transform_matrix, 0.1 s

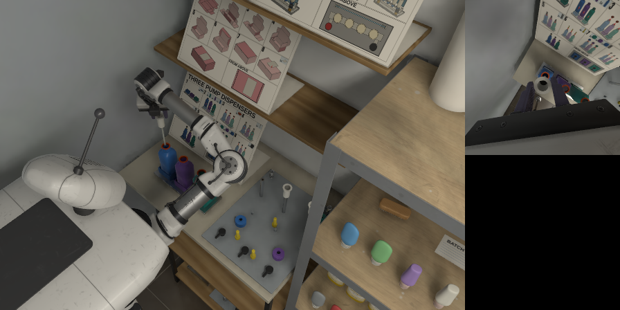R 615 300 344, 22 21 -95, 71 -71 1, 33. Base. Camera 5 -603 1423, 46 43 -78, 67 -74 -1
matrix: 0.672 0.707 0.220 0.615 0.675 -0.707 0.210 0.300 0.304 0.007 -0.953 0.344; gripper: 0.033
base: 0.000 0.000 0.000

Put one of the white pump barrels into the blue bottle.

matrix: 0.672 0.707 0.220 0.616 0.675 -0.707 0.210 0.301 0.304 0.007 -0.953 0.306; gripper: 0.000
